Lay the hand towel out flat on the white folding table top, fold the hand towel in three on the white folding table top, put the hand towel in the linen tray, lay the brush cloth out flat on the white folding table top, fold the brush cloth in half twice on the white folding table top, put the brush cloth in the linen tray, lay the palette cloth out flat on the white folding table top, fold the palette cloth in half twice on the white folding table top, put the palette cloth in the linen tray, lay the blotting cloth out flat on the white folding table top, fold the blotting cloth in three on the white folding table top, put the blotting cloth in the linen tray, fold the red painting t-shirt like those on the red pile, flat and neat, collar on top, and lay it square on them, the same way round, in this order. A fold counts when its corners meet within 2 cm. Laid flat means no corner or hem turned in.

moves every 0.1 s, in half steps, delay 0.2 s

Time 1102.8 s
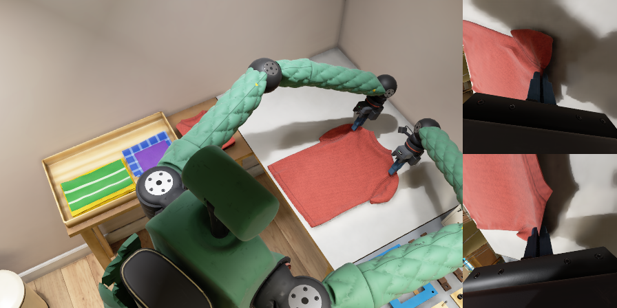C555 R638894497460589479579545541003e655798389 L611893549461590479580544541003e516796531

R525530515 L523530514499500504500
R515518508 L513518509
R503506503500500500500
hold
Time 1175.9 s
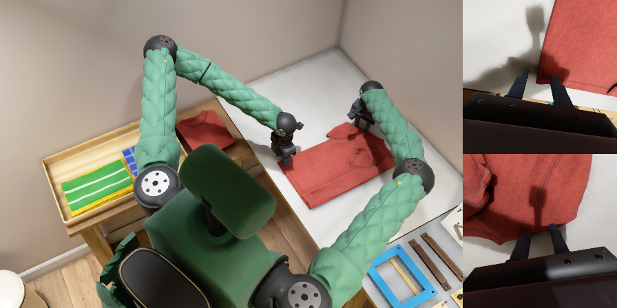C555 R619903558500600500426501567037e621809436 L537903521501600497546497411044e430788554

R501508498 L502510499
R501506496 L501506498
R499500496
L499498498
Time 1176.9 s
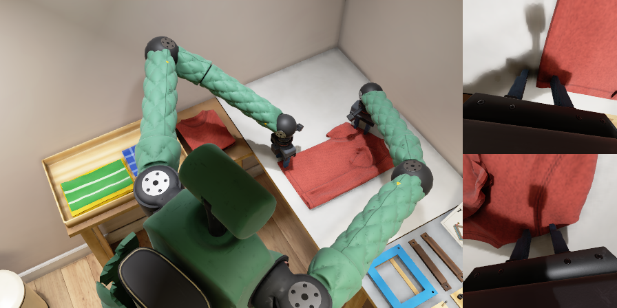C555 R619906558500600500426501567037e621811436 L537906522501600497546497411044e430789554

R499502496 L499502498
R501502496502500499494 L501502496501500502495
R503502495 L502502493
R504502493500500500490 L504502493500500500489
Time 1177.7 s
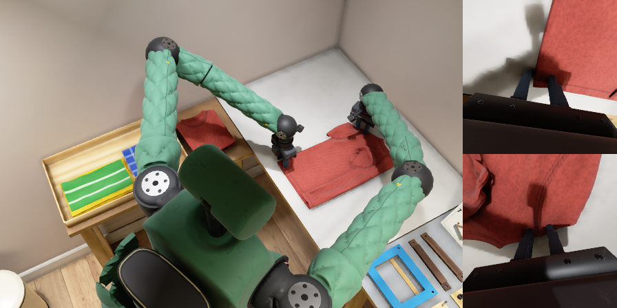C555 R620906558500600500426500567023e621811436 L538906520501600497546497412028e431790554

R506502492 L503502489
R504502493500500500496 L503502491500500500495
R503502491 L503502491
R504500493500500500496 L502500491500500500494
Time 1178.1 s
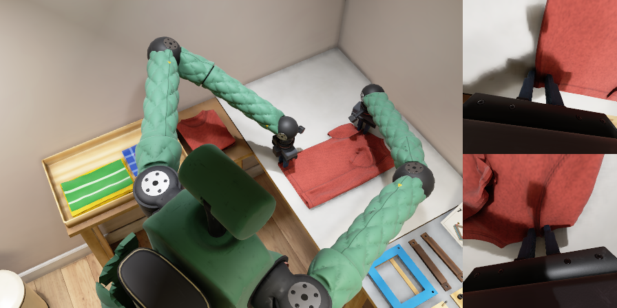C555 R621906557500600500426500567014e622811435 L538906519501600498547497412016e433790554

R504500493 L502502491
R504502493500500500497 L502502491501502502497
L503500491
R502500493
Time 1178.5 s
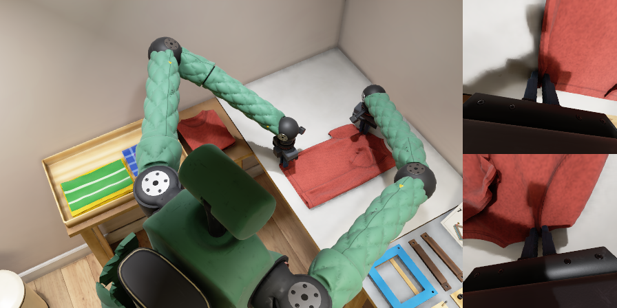C555 R622906556500600500426500567005e623811434 L539906518501600497546497412006e433790554

L500502494500500500495
hold
R501502496
hold
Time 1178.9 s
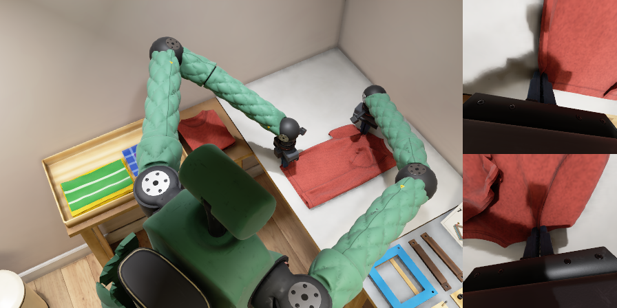C555 R622906556500600500426500567005e623811434 L539906517501600497546497411003e434790554

hold
L501500496
hold
hold
R501500496 L499502498
hold
R501502496
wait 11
L499500498
hold
hold
R501500496 L501502496
hold
hold
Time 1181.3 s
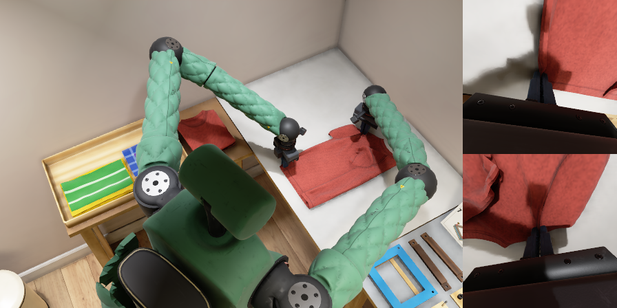C555 R622906556500600500426500567005e623811434 L539906517501600497546497411003e434790554

R499502496
L499500498
hold
hold
L499502496
hold
hold
R501500496
hold
R499502496
hold
L499500498
hold
L501502498
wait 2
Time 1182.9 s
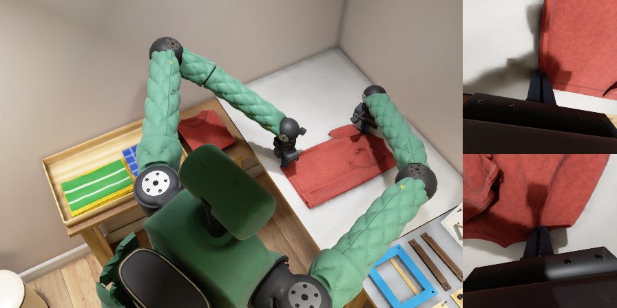C555 R622906556500600500426500567005e623811434 L539906517501600497546497411003e434790554

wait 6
L499500496
hold
hold
hold
R499496496
hold
hold
hold
hold
hold
R501500496
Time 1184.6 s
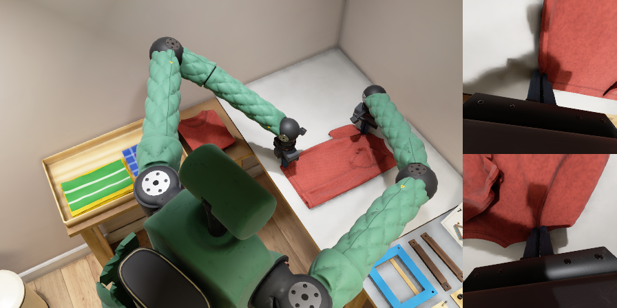C555 R622906556500600500426500567005e624811433 L539906517501600497546497411003e434790554

hold
R501500498
hold
L499498498
hold
R501498496
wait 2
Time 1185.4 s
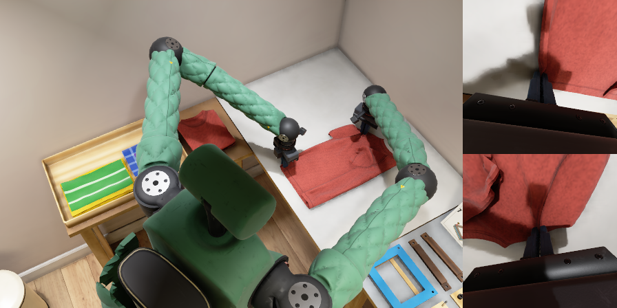C555 R622906556500600500426500567005e623811434 L539906517501600497546497411003e434790554

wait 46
L501498498
hold
R499496496
hold
R501496496 L499496498
hold
hold
L501496496502500499500
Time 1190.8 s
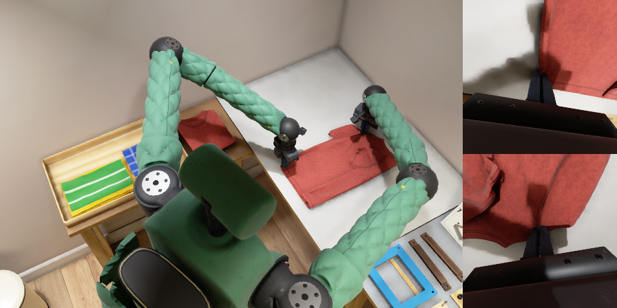C555 R622906555500600500426500567005e624811433 L539906517501600497546497411003e434790554

R501486496500502500500 L502486493504498499500
R502476493500504500500 L504474493504498501500
R503470491500506500495 L503468491504500501500
R503472489500508500500 L504470486
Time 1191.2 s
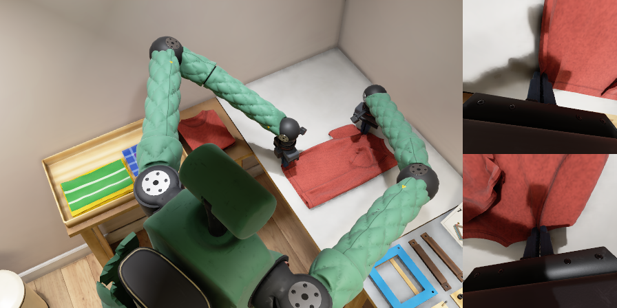C555 R623905555500600500427500568005e624811433 L540904517501600499547498412003e434790554

R505474488501510502500 L508472485
R505476488501510502500 L509476483501500502500
R506478486502510501500 L508478479503500503500
R507480483505510503500 L508480477505500503500
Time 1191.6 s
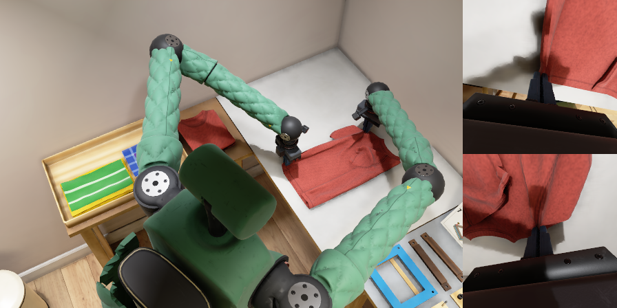C555 R624899553500600500431500573003e627808431 L541898515501600500547500411003e435787554

R507482481507510504500e510502491 L508482477507500502500
R505486482507512504500 L510486476509500503500
R505488482510514505500 L510488478512500507500
R505494482511514507500 L510492478515500508500e562488498
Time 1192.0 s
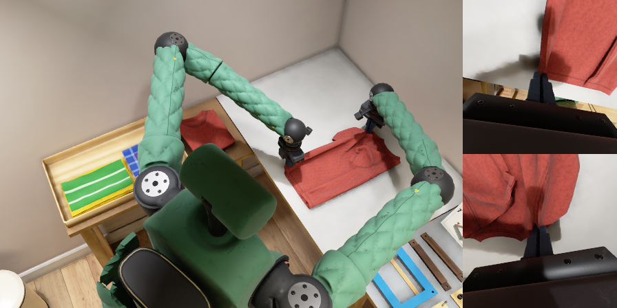C555 R625896551498600504437496577003e631805426 L543895510499600504547504412003e439785554

R507496483511512509500 L509496481515500508500
R504496486513512509500 L509498481515500508500
R506498486513512509500 L508502479516500510500
R506496486513510509500 L509500481517500509500
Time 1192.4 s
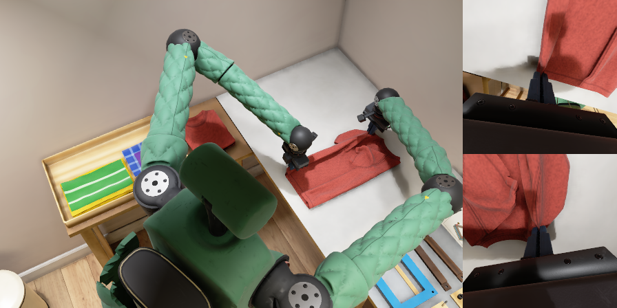C555 R626895548494599512445487582003e637804419 L545894506494599514546515412003e449782553

R504498486514508511500 L509502481517500509500
R505498488513508509500 L507502483517500509500
R502498491508506506500 L505502488
R501498496
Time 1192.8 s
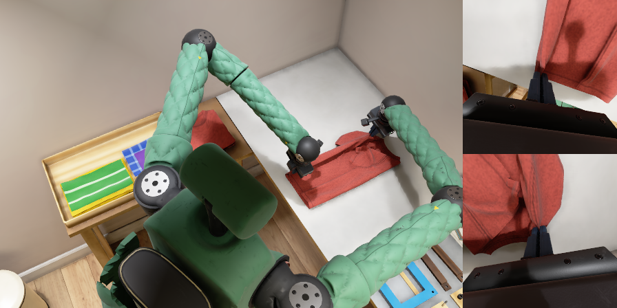C555 R627896545488597522452475584003e642807411 L547895503487596526544529415003e462780552

hold
hold
L498496499502500499500
hold
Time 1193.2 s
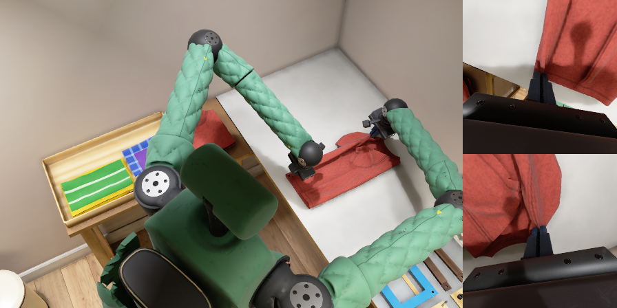C555 R628896545487596524454473585003e644808409 L547896502486595528544532416003e467780551

hold
hold
R500492494 L502502493506500505500
R501490489500502500500 L503506489512500507500
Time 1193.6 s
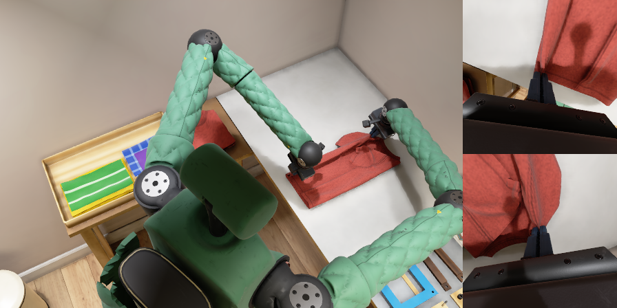C555 R628896545487596524454473585003e644808409 L547895502486595529544532416003e467780551

R505488488 L506508486517500507500
R505488488 L507506488517500507500e565502480
R505488490501502502500e496504507 L505506488516500510500
R505488488 L503504489516500510500
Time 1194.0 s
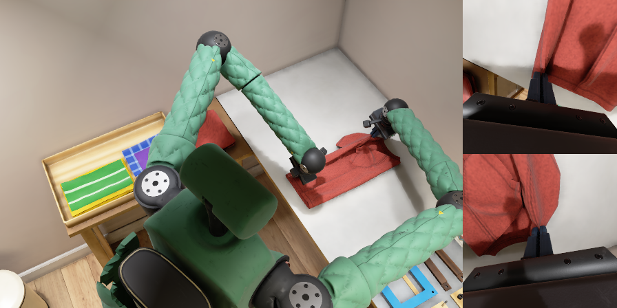C555 R628894543487596524455473585003e645807407 L548897500482591537543541419003e474781549

R503484489 L503506489517500509500
R502490485 L501510489517500509500
R502490487 L503510491517500507500
R503490489 L504508493515500508500
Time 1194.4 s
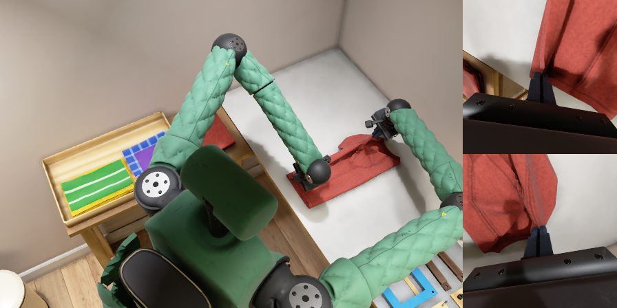C555 R629893541487596524456472585003e646805405 L549899498476585547539553425003e487780545

R500494492 L501504496510500505500
hold
R498496499
L498498499
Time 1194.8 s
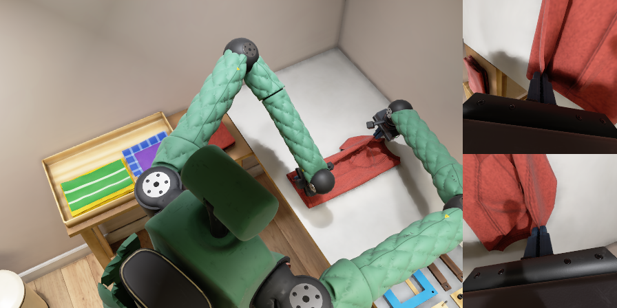C555 R630892540487596524456472585003e647805403 L550901498472579555537561430003e496782541

hold
hold
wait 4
R498496499507502504500 L498500499502500501500
R499496498515502508500
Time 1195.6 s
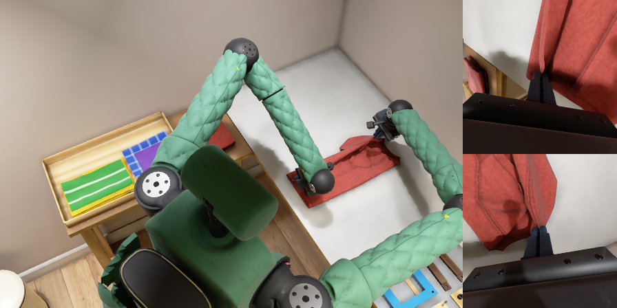C555 R630892540487596524456472585003e647805403 L550901497472579554537561430003e496782541

R501496498517504509500 L501500496502500501500
R499494498518502511500 L501498496504500501500
R499496496518502511500 L499500498
R499496498518502511500 L499500498502500501500
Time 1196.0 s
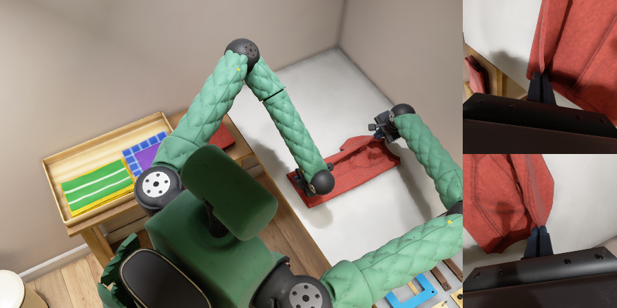C555 R630891540483593532458464583003e650808399 L549901497472578555536562431003e497782541

R499494498518504511500 L499500498503500503500
R498496499518502511500
R499496498518502511500e501536483 L498500499504500501500
R497496497518502511500 L498500499504500501500
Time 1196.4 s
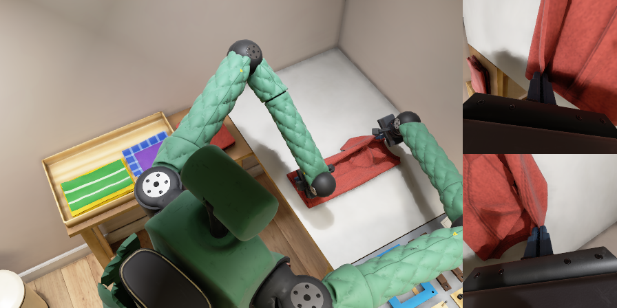C555 R630891539476587544463450579003e652813391 L550902497471577557535564432003e500783539

R497496497519502509500
R499496496517504509500 L498500499502500501500
R499496498518504511500 L498502499502500501500
R498494499516502510500 L498500499502500501500
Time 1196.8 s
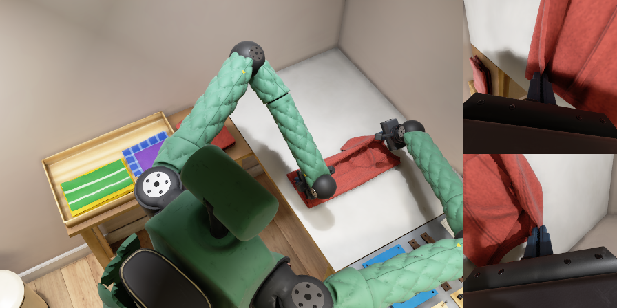C555 R630891539471578555468438572003e654819385 L550902497470575559535566434003e501783539

R498496499511500507500 L498498499502500501500
R496496499505500503500
hold
hold
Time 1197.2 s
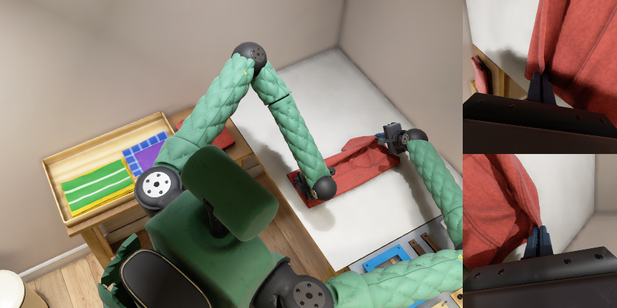C555 R631891538467570563474429565003e655825379 L550903497469574560534568435003e503783538

R498496501
hold
L496498501
hold
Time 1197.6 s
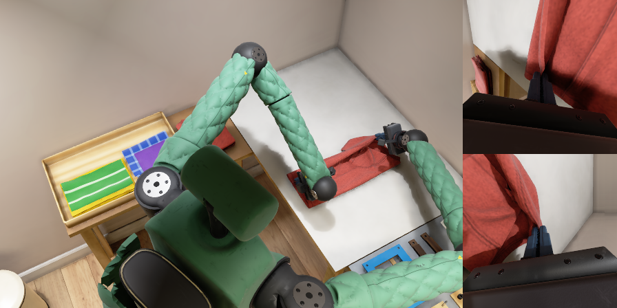C555 R631891539467570564474428565003e655826379 L550903497469573561534568435003e503783538

hold
hold
R493500504496498495500
R491506511491498492500
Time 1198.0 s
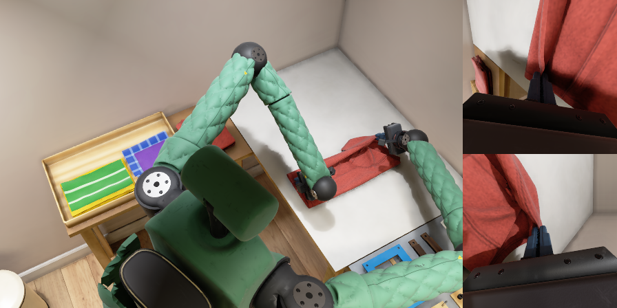C555 R631891539467570564474428565003e655826379 L550903497469573561534568435003e503783538

R490508516489496491500
R492510515488496489500
R491510513488496489500
R491506513488498489500e480488552
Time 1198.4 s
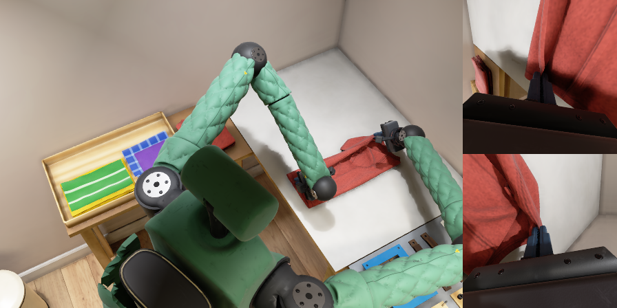C555 R630893541469575559469434568003e654824384 L550903497469573561534568435003e503783538

R491506513489498491500
R489508514489496491500
R491512513489496491500
R491510511489498491500
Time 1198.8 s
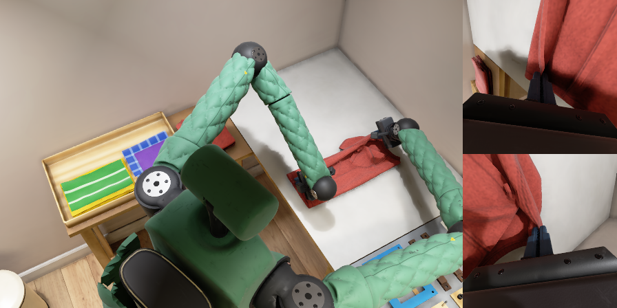C555 R628895544473581551463442573003e651820391 L550903497469573561534568435003e503783538

R493510511491498492500
R495510510492496494500
R495514506494498495500
R497514503495502497500
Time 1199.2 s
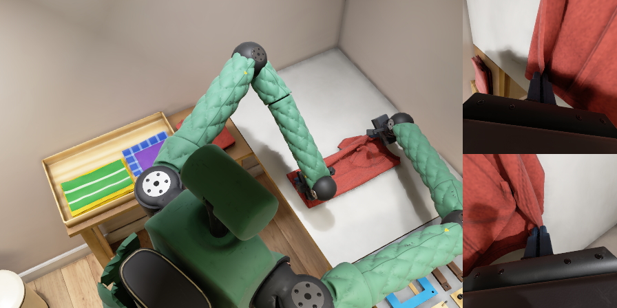C555 R627898547476586545459449576003e648818398 L550903497469573561534568435003e503783538

R498514499500504500500
R497512497503504503500e489522512
R499508496
hold
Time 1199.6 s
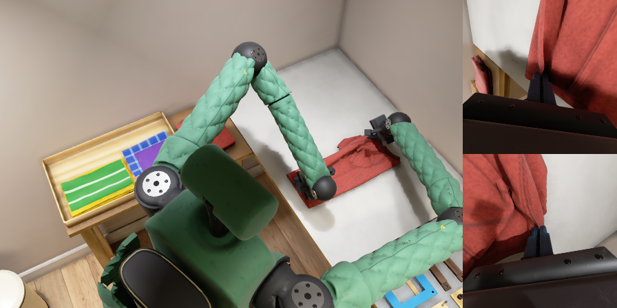C555 R627902547478587543459451577003e647819401 L550903497469573561534568435003e503783538

hold
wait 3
R499496498500500500514
R499494498500500500511
R499492498
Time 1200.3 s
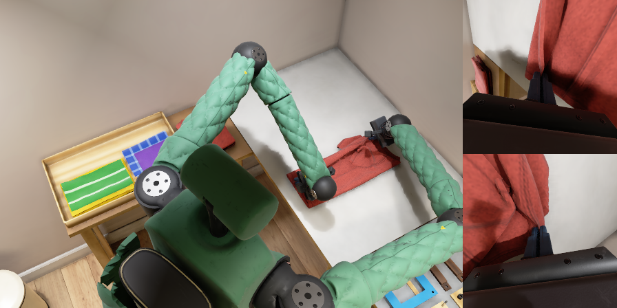C555 R627903547477587544460450577003e647819400 L550903497469573561534568435003e503783538

hold
R499492498
R499490496498500499500
R501480496494500495500
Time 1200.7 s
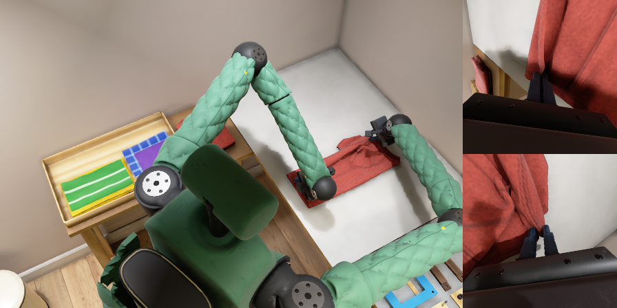C555 R627902547477587544460450577014e647819400 L550903497469573561534568435003e503783538

R505472494490500495500
R506468492488500493505
R504468493486500494509
R489474499481500491500
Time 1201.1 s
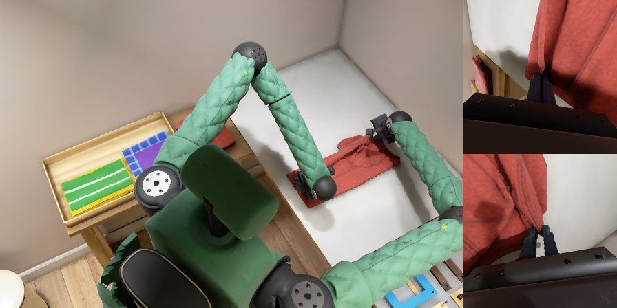C555 R628899547479589541459454579014e647816401 L550903497469573561534568435003e503783538

R473476506475500487507e462466574
R462478512472500483500
R464478513470500482506
R462484513470500484500
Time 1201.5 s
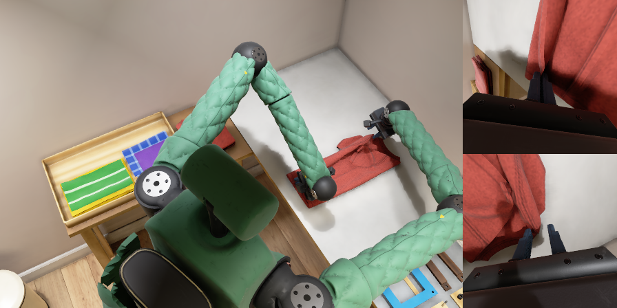C555 R626894547485595528456468584031e644808408 L550903497469573561534568435003e503783538

R460490512475500487506
R455500511480500489500
R455506511483500491500
R473506506489500493500e454510549
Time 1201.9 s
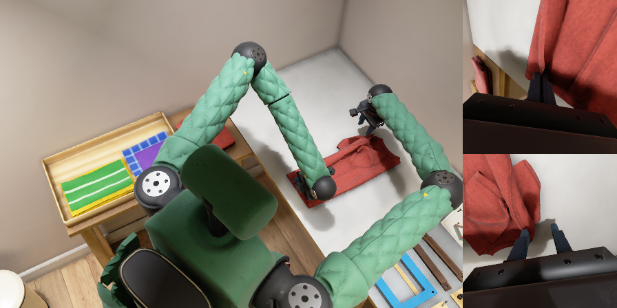C555 R618892550495600508454491588043e635802422 L550903497469574560534568435003e503783538

R490500501
R499496498500500500500
R501498496
R501498496500502500495
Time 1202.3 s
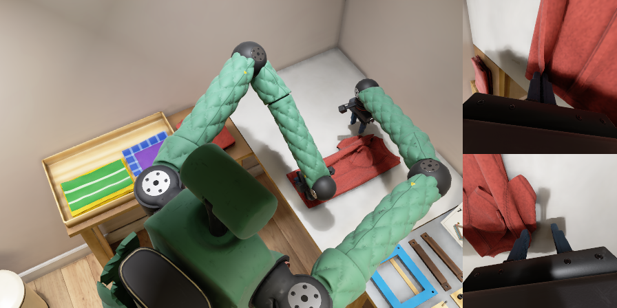C555 R612893552500600500454500589043e628800430 L549903497469574560534568435003e503783538

R495506491496514499500
R489516484493524498491
R489522484493530496500
R492524486493528496500
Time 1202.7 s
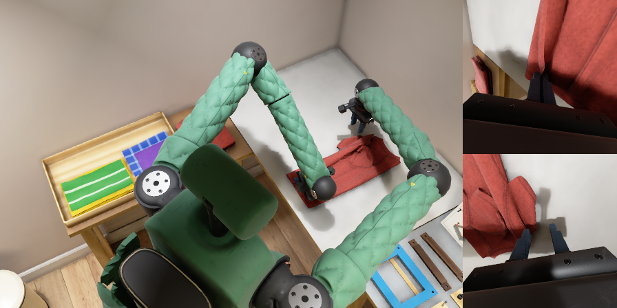C555 R612894551500600499457501590038e628801430 L549903497469573560534568435003e503783538

R495528489495518497500
R497528490e480530518
R498518494
R499504496500500500503
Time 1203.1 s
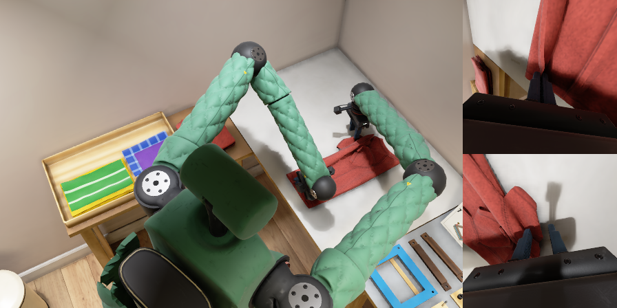C555 R610900549502600493475507597033e626804432 L549903497469574560534568435003e503783538

hold
hold
hold
R499496498500500500496
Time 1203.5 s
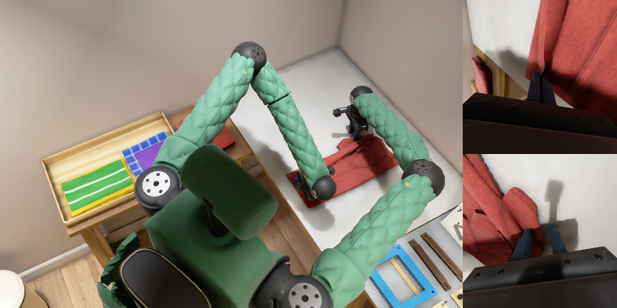C555 R610902548502600493475507597033e626805432 L549903497469574560534568435003e503783538

hold
hold
hold
hold
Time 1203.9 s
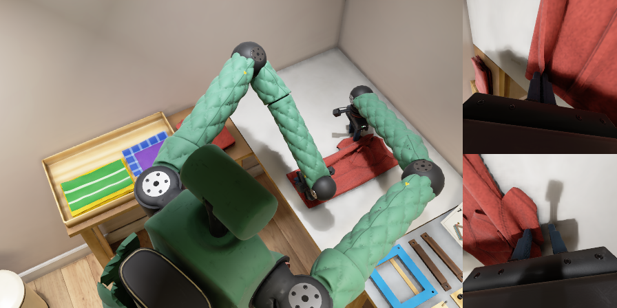C555 R610902548502600493475507597032e626805432 L549903497469574560534568435003e503783538

hold
hold
R501496496
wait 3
R498502499
R498508499
R496512499
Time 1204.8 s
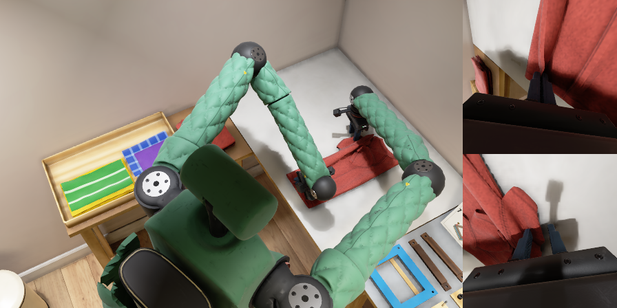C555 R610902548502600493475507597032e626805432 L549903497469574560534568435003e503783538

R498512499
hold
hold
hold
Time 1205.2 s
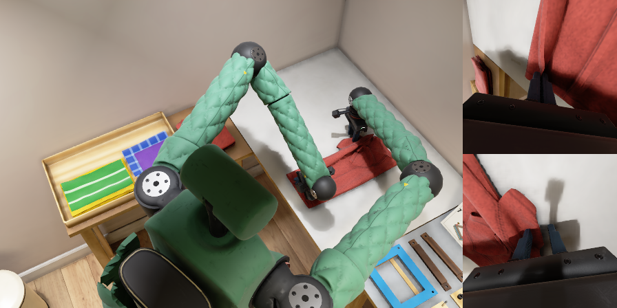C555 R610905549502600493475507597032e625807433 L549903497469574560534568435003e503783538

hold
R499498498
R499500498
R499500496
R499500496
